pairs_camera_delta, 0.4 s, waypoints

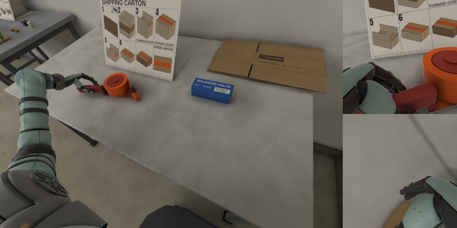R 398 -120 104, -28 -68 68, 95 -11 29, 81, tips 13 -10 103, 18 89 104, 3 90 105. L -352 -119 663, 67 47 57, -9 82 -57, 30, tips 13 -18 104, 17 -61 106, 4 -60 106. Base. Head 29 40. Camera 452, -13 -58 -80

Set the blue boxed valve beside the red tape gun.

R: position x=+0 y=+0 z=+0 rotation rx=+0.1 ry=+0.0 rz=+0.0 | L: position x=+0 y=+0 z=+0 grip=+19 thumb thumb_x=+0 thumb_y=+10 thumb_z=+0 index index_x=+1 index_y=-9 index_z=+0 middle middle_x=+0 middle_y=-11 middle_z=+0 | base forward=+0 left=+0 turn_left=+0.0
